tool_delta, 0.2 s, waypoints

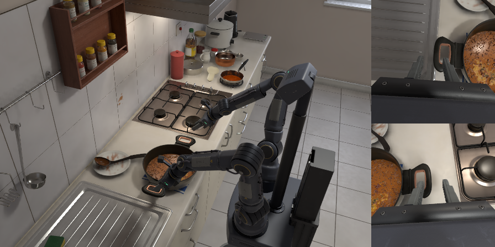R 89 1140 1540, -63 74 24, 36 0 93, 40. L -87 1138 1090, -55 81 21, 36 0 93, 41. Camera 1296, 2 59 81, 100 -3 0

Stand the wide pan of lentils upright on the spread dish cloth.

R514507474500500500500 L510491473500500500500
